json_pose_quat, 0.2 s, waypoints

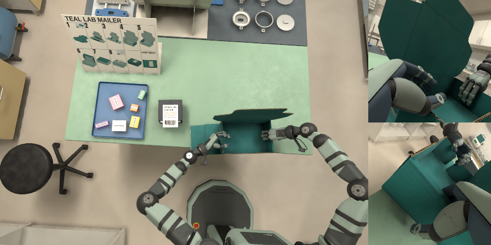R 546 -106 888, -1 7 -100, -9 99 7, 28, tips 13 16 105, 17 57 106, 4 56 106, -11 57 102. L 510 109 937, -1 -98 -17, -96 6 -29, 17, tips 17 -27 104, 17 -56 105, 4 -57 105, -9 -56 101. Base. Camera 404 333 1964, 18 0 -98, 6 -100 1
{"right": {"position": [0.546, -0.106, 0.888], "rotation": [0.001, 0.044, -0.998, -0.034], "gripper": 0.028, "thumb": [0.013, 0.016, 0.105], "index": [0.017, 0.057, 0.106], "middle": [0.004, 0.056, 0.106], "ring": [-0.011, 0.057, 0.102]}, "left": {"position": [0.510, 0.109, 0.937], "rotation": [0.384, 0.454, -0.617, 0.516], "gripper": 0.017, "thumb": [0.017, -0.027, 0.104], "index": [0.017, -0.056, 0.105], "middle": [0.004, -0.057, 0.105], "ring": [-0.009, -0.056, 0.101]}, "base": [0.000, 0.000, 0.000]}

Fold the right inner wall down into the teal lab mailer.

{"right": {"position": [0.547, -0.105, 0.887], "rotation": [0.001, 0.046, -0.998, -0.034], "gripper": 0.018, "index": [0.017, 0.047, 0.106], "middle": [0.004, 0.046, 0.106], "ring": [-0.011, 0.049, 0.102]}, "left": {"position": [0.510, 0.110, 0.927], "rotation": [0.388, 0.458, -0.612, 0.514], "gripper": 0.021, "thumb": [0.013, -0.023, 0.104], "index": [0.017, -0.057, 0.105], "ring": [-0.011, -0.058, 0.102]}, "base": [0.000, -0.001, 0.000]}
